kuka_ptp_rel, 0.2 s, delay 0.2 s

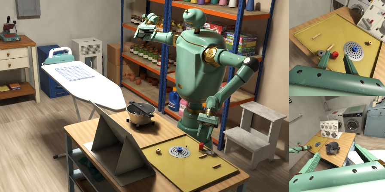R joints 89 50 -44 135 -124 84 18, 411 -90 453, 58 67 -46, 73 -68 -7, 110. L joints 39 104 -80 113 15 -46 -50, 349 640 86, 58 50 -64, 66 -75 0, 44. Torso joints 368. Base. Camera 1264 1939 967, -37 -84 -39, -92 38 4

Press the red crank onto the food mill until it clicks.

R: PTP_REL {A1 -0.04, A2 0.10, A3 0.09, A4 0.07, A5 0.08, A6 -0.02, A7 0.00}
L: PTP_REL {A1 -0.39, A2 -3.08, A3 -0.85, A4 -3.94, A5 -2.38, A6 1.05, A7 1.36}
L: GRIP(49.1)
